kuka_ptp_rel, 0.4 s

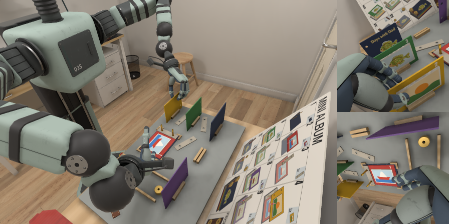R joints 109 44 51 71 47 -73 27, 498 -195 159, -31 95 1, 0 0 -100, 81, tips 13 -11 103, 17 86 105, 3 90 105, -11 90 102. L joints 114 57 51 132 26 24 -31, 439 115 91, -4 -42 -91, -98 17 -4, 18, tips 13 -23 104, 18 -54 106, 4 -54 105, -11 -56 102. Torso joints 752. Base. Camera 709 -464 534, -37 68 -63, 91 42 -8

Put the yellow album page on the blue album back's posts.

L: PTP_REL {A1 -1.07, A2 -0.95, A3 -0.17, A4 -0.28, A5 -1.01, A6 1.17, A7 -0.24}
L: GRIP(10.5)
L: SET_thumb({thumb_x 0.4, thumb_y -5.3, thumb_z -1.3})
L: SET_index({index_x 0.3, index_y 4.1, index_z -1.5})
L: SET_middle({middle_x 0.0, middle_y 1.4, middle_z -0.8})
